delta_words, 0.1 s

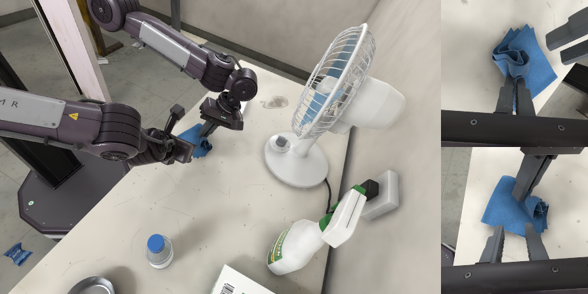R -33 492 375, 33 72 61, 90 -5 -43, 28. L 15 508 437, -43 90 -8, -89 -44 -10, 4. Camera 1333, 11 79 61, 99 -13 0

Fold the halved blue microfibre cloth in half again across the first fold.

R right 15 down 3 away 5 tipnear 1 tipright 3 close 25 L away 1 tipaway 0 close 1
